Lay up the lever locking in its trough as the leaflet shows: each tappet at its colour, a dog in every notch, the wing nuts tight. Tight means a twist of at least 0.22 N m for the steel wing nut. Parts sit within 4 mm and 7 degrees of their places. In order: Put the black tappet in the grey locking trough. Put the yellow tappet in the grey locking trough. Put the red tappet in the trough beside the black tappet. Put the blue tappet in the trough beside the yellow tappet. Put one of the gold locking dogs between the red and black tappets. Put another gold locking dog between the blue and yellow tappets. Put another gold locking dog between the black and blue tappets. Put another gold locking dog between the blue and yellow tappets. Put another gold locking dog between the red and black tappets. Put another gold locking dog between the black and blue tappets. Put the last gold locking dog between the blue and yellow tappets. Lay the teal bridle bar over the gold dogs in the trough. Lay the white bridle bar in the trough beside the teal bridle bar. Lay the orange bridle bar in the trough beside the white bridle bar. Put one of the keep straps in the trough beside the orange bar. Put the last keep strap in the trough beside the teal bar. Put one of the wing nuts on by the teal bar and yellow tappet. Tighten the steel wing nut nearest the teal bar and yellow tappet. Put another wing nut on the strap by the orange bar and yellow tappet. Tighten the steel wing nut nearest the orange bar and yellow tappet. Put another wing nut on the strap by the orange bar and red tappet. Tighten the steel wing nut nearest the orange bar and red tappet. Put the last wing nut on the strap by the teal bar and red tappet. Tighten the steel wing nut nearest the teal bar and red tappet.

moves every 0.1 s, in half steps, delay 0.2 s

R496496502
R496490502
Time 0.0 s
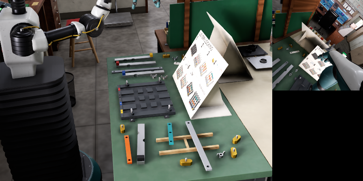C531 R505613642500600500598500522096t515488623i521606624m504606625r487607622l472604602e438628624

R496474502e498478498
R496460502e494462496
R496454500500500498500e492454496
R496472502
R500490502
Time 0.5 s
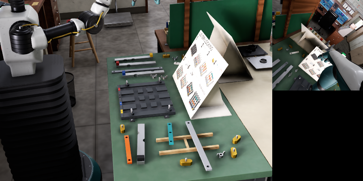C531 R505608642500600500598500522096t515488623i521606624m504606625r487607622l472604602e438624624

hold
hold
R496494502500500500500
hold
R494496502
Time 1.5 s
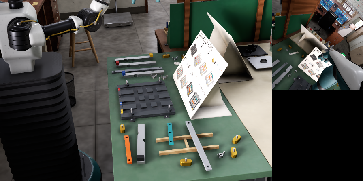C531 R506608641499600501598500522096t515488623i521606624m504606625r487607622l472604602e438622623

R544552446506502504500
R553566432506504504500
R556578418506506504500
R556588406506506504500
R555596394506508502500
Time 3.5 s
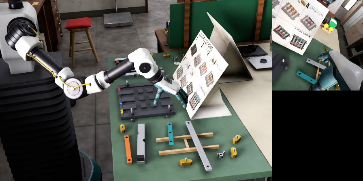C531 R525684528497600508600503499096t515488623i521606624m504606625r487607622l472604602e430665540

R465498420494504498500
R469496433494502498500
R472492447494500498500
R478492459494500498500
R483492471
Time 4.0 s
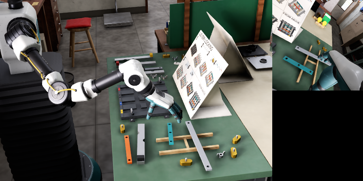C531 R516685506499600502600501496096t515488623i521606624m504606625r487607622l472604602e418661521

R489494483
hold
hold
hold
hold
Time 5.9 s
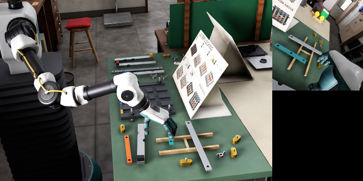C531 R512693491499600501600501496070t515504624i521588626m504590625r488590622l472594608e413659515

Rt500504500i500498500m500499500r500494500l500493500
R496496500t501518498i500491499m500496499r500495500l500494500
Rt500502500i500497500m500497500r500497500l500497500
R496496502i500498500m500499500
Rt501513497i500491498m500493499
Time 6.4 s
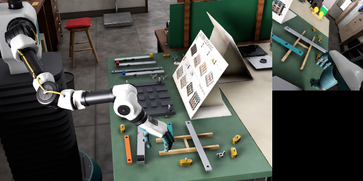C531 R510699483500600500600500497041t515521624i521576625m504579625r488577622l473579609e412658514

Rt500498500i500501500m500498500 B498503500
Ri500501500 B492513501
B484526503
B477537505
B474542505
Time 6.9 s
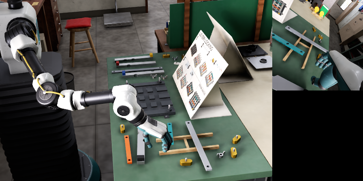C531 R507701487500600501600500497039t515520624i521574625m504574625r488575622l473578609e407658518

B474542504
B478535504
B485524503
hold
hold
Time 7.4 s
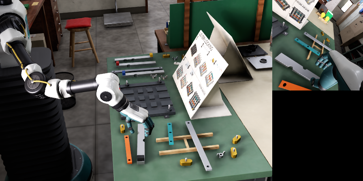C531 R493698506501600499600499498041t515519624i521574625m504574625r488575622l473578609e396658533

hold
hold
hold
hold
hold
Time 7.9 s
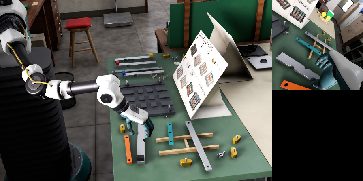C531 R493700505500600500600500498041t515519624i521574625m504574625r488575622l473578609e394658535

hold
hold
hold
hold
R498514504
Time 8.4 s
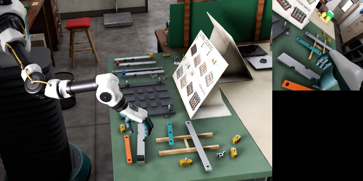C531 R493699506500600500600500498041t515519624i521574625m504574625r488575622l473578609e394658535

R498534502
R502560504
R504566502500498500500
R504560506
R500540504
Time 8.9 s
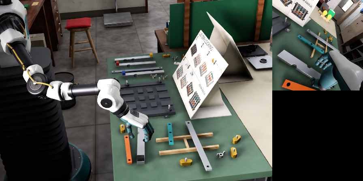C531 R493707506500600500600500498041t515519624i521574625m504574625r488575622l473578609e395660537

R498520502
R496508502
hold
hold
Rt500505500i500496500m500495500r500495500l500496500
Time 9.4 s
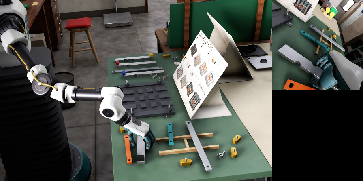C531 R494716506500600500600500499041t515519624i521574625m504574625r488575622l473578609e398663542

hold
Ri500495500m500495500r500495500l500496500
Rt500504500i500496500m500495500r500495500l500496500
Rt500504500i500496500m500495500r500495500l500495500
Ri500496500m500498500r500495500
Rt500501500i500495500m500501500r500499500l500495500
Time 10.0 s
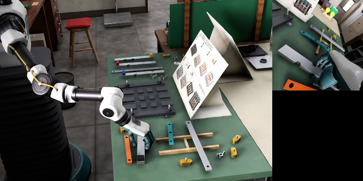C531 R494716506500600500600500499030t515524624i521569625m504568625r488568622l473572609e398663542

Rt500508498i500496499m500497499r500498499l500495500
Rt502525492i500488496m500492497r500496499
Rt504539483i499480493m500488496r500494498
Rt505541481i499478492m500487495r501493498
Ri499477491m501487495l500498500
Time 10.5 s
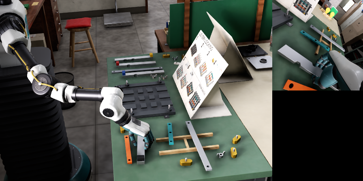C531 R494716506500600500600500499024t515528624i521566625m504567625r487567622l472565609e398663542

Rt505540481m501486495r501493498
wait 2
R498492502
R498488502
R498482502
R496470504
R497440510500504498500
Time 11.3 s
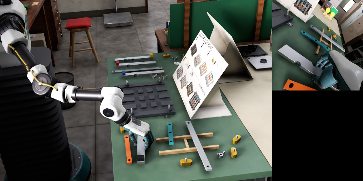C531 R494716506500600500600500500024t515528624i522566625m504567625r488567622l472563609e398663542

R497414520500508498500
R497408548500520498500
R495428580500532500500
R500456604502540500500
R503478610502544500500
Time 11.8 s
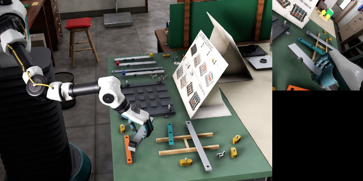C531 R494703512500600500600500491021t518530624i522565625m503566626r488563621l472563609e394662537

R505488613502546498500
R503490610502548498500
R501488610502546498500t501538481m501485494r500496499
R499490610502546500500
R499490612502546498500
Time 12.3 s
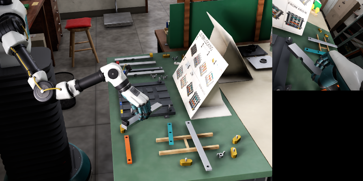C531 R495700537501600501589500455021t518530624i522565625m503566626r488563621l472563609e394675550

R501492612502546498500
R503492612500546500500
R503492612500546500500
R501490614500544500500
R499490612502544498500t500538481m502485493
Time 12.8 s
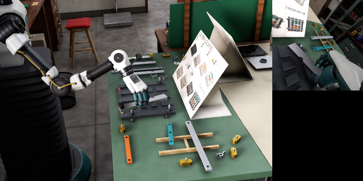C531 R496700563503600502565500424021t517530624i522565625m503566626r487563621l472563609e402683579

R497490612502544498500
R497494610500546498500
R497504610500546498500
R500512602500542498500
R497522574500530500500
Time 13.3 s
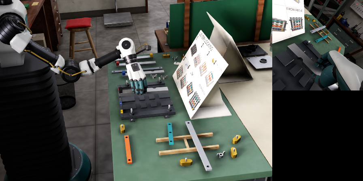C531 R496700590505600501533500405021t517530624i522565625m504567626r487563621l472563609e408679606

R498524540500516500500
R495518512500506500500
R498504504
Rt500537482
hold
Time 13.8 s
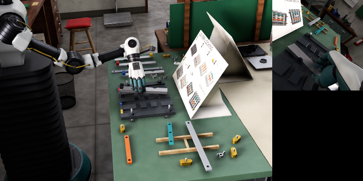C531 R496707602505600500515500401021t517530624i522565625m504567626r487563621l472563609e411673618

hold
hold
hold
R498490500500498502500
R500490502500496504500
R502490504500494506500
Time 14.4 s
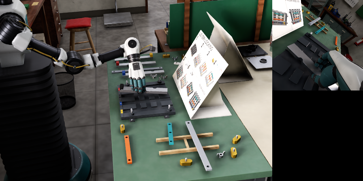C531 R496707603505600501515500401021t517530624i522565625m504567626r487563621l472563609e411673618

R502490504498490508500
R502490504497490510500t499537482m501484493r501495499
R502490504497488510500
R502488504500492506500
R500490504500494504500
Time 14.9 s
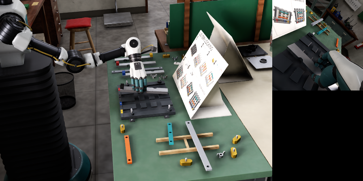C531 R497707603500600500521500402021t516530624i522565625m504567626r487563621l472563609e412671618

hold
R498490502498498502500
R498490502
hold
hold
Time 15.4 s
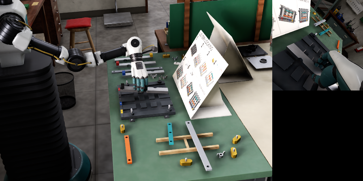C531 R497707604496600499525500403021t516530624i522564625m504567626r488564622l472563609e413670618

R498492502500500498500
R498496502498502496500
R496502502496504494500
R496504502
R496504500
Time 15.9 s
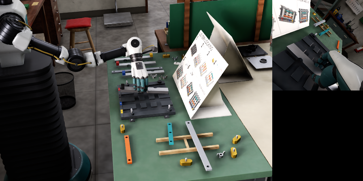C531 R498708604497600498525499403021t516530624i522564625m504567626r488564622l472563609e413670618

R498500500
R498498500m501483492r501493498
R498494498
R496492496
R496492494
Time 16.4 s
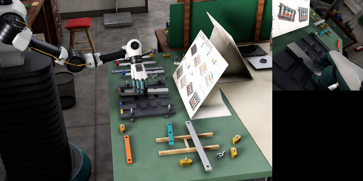C531 R498710604498600497524498403021t515530624i522564624m504567626r488564622l472563609e412671618

hold
R498494500
R498496504500500502500
R496498506
R496498506
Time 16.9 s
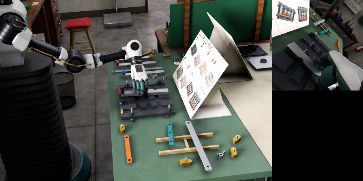C531 R498711602498600497524498403021t515529624i522564624m504566626r488564622l472563609e412671618

R494500504500500502500
R494502504500500504500
hold
Ri498481493
hold
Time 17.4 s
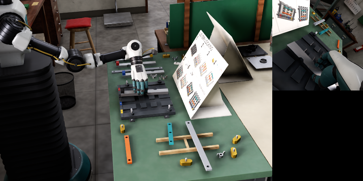C531 R497711603497600497524497403021t515529624i522564624m504566625r488563622l472563609e413671618

hold
R494496504
R494490504502500500500
R496480504
R498472504500500498500
R500468504
R500472502500500498500
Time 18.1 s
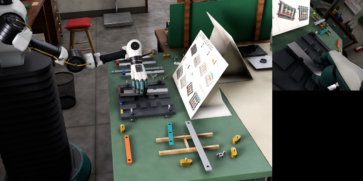C531 R497710603497600497524498403021t515529624i522564624m504566625r488563622l472563609e413671618

R498478502
R498482500
R498486502500500498500
hold
hold
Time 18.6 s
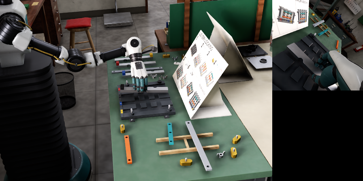C531 R497707604498600498524498403021t515529624i522564624m504566625r488563622l472563609e413670619

hold
R498492500
R498498500500500502500
R498502500
R498502500500500502500
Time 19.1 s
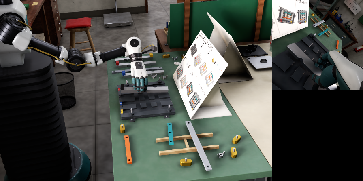C531 R498707604498600498524498403021t515529624i522564624m504566625r488563622l472563609e413670619

R498502500t502538482r500493497
R498500500
R498498502
R498496498
R498494496
